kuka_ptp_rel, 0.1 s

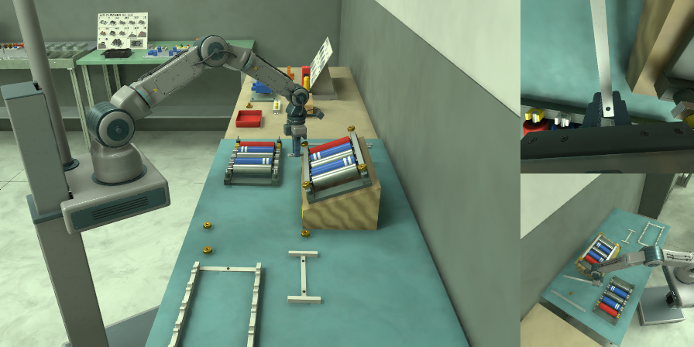R joints -7 60 -16 69 17 53 7, 704 -20 915, 0 0 -100, -33 -94 0, 15. Torso joints 613. Base. Camera -189 -1313 1637, 44 77 -46, 86 -51 -3

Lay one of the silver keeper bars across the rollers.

PTP_REL {A1 -0.30, A2 -2.61, A3 0.51, A4 3.33, A5 -0.81, A6 -0.84, A7 -2.28}
GRIP(0.0)
